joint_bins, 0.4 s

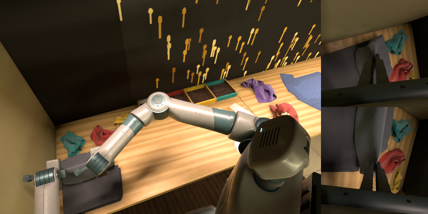R joints 93 -6 -106 74 66 -89 32, 718 76 169, 48 -29 -83, 63 -54 56, 7. L joints 81 37 -85 76 78 -54 84, 839 214 169, 48 -29 -83, 55 -63 55, 7. Torso joints 734. Base. Camera 198 349 1097, 34 -59 -73, -87 -49 -1

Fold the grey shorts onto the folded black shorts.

118 114 120 129 118 121 145 11 112 148 128 151 116 149 133 10 128 128 128 128
